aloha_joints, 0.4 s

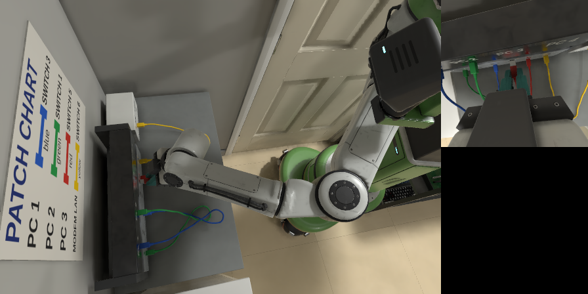R joints -70 77 97 84 -60 -56 -35, 901 236 161, 49 11 -86, 22 -98 0, 13. Torso joints 540. Base. Camera 779 457 919, -9 -41 -91, -99 -4 12
[-1.217, 1.336, 1.698, 1.468, -1.046, -0.973, -0.615, 0.13, 0.540, 0.000, 0.000, 0.000]

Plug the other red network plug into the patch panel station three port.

[-1.196, 1.341, 1.698, 1.428, -1.071, -0.953, -0.598, 0.00, 0.540, 0.000, 0.000, 0.000]
